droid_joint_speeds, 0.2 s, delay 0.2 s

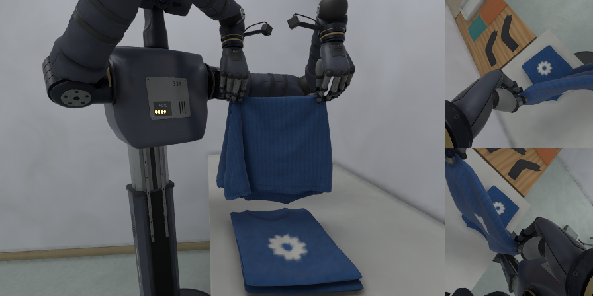R joints 130 -15 -81 99 121 -92 144, 212 176 432, -37 20 -91, 79 -45 -42, 0, tips 12 41 123, 22 51 126, 1 51 127, -13 47 122, -27 49 109. L joints 77 66 -40 114 99 -115 14, 389 327 432, -35 24 -91, -75 51 42, 0, tips 22 -37 125, 22 -53 127, 4 -49 126, -13 -47 122, -28 -48 109. Torso joints 801. Base. Camera 753 -282 447, -78 58 -23, 60 80 -2

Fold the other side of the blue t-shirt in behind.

[0.01, -0.01, 0.00, -0.01, 0.01, 0.00, 0.02, 1.00, 0.000, 0.000, 0.000, 0.000, 0.000, 0.000, 0.000, 0.000, 0.000, 0.000, 0.000, 0.000, 0.000, 0.000, 0.000, -0.01, 0.01, 0.01, 0.01, 0.01, 0.00, -0.01, 1.00, 0.000, 0.000, 0.000, 0.000, 0.000, 0.000, 0.000, 0.000, 0.000, 0.000, 0.000, 0.000, 0.000, 0.000, 0.000, 0.000, 0.000, 0.000, -0.59]
